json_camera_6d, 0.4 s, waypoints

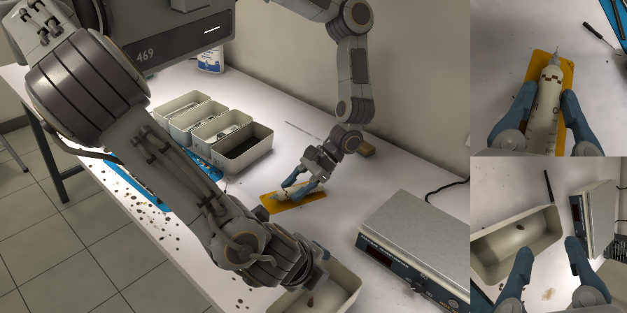R 123 177 608, 46 33 82, 57 -82 1, 39. L 138 82 923, -69 71 14, -42 -56 71, 29. Base. Camera 658, 0 -79 -62
{"right": {"position": [0.123, 0.177, 0.608], "rotation": [-0.680, -0.464, 0.568, 0.569, -0.822, 0.010], "gripper": 0.039}, "left": {"position": [0.138, 0.082, 0.923], "rotation": [-0.582, -0.435, -0.687, -0.424, -0.559, 0.713], "gripper": 0.029}, "base": [0.000, 0.000, 0.000]}

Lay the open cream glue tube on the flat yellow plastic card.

{"right": {"position": [0.123, 0.177, 0.608], "rotation": [-0.680, -0.464, 0.568, 0.569, -0.822, 0.010], "gripper": 0.039}, "left": {"position": [0.139, 0.083, 0.924], "rotation": [-0.583, -0.434, -0.687, -0.424, -0.559, 0.713], "gripper": 0.045}, "base": [0.000, 0.000, 0.000]}
